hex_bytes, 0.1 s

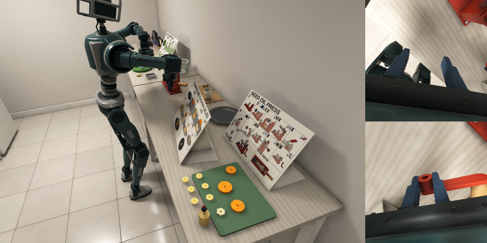R -120 664 1432, 0 100 0, 41 0 91, 23. L -287 552 1606, 1 100 0, 79 -1 -61, 60. Base. Camera 785, -3 55 83, 100 5 0

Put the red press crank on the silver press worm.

8018647EB7E97FB8D5FF6800800800800800800744800800800
